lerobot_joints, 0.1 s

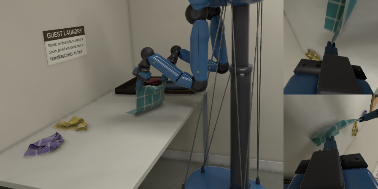R joints -16 -16 135 34 -90 -135, 356 -7 171, 23 64 -73, 25 69 68, 2. L joints 8 -6 135 11 -107 -112, 433 221 174, 38 -14 -91, -86 31 -40, 2. Torso joints 728. Base. Camera -262 1768 601, 39 -88 -27, -92 -38 -8
{"right_j1.pos": -16.3, "right_j2.pos": -15.6, "right_j3.pos": 134.6, "right_j4.pos": 33.5, "right_j5.pos": -90.2, "right_j6.pos": -135.0, "right_grip.pos": 2, "left_j1.pos": 7.7, "left_j2.pos": -5.8, "left_j3.pos": 134.7, "left_j4.pos": 11.3, "left_j5.pos": -107.2, "left_j6.pos": -112.2, "left_grip.pos": 2, "t1.pos": 728.0, "forward.pos": 0.0, "left.pos": 0.0, "turn_left.pos": 0.0}

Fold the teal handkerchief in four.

{"right_j1.pos": -19.2, "right_j2.pos": -18.5, "right_j3.pos": 134.3, "right_j4.pos": 31.8, "right_j5.pos": -86.7, "right_j6.pos": -134.5, "right_grip.pos": 0, "left_j1.pos": 8.6, "left_j2.pos": -8.1, "left_j3.pos": 134.6, "left_j4.pos": 10.7, "left_j5.pos": -106.9, "left_j6.pos": -113.7, "left_grip.pos": 0, "t1.pos": 728.0, "forward.pos": 0.0, "left.pos": 0.2, "turn_left.pos": 0.0}
